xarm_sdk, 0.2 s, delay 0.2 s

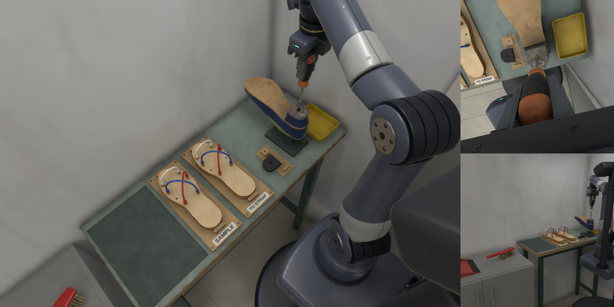R 387 -180 325, 2 0 -100, -1 -100 0, 29. Base. Camera 56 363 884, 43 -35 -83, -70 -71 -7
arm.set_servo_cartesian([387.1, -179.7, 324.7, -179.9, -0.9, -0.7])
arm.set_gripper_position(226)
base.move(0.0, 0.0, 0.0)

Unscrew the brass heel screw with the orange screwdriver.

arm.set_servo_cartesian([387.6, -179.4, 327.0, -179.9, -0.8, -0.7])
arm.set_gripper_position(0)
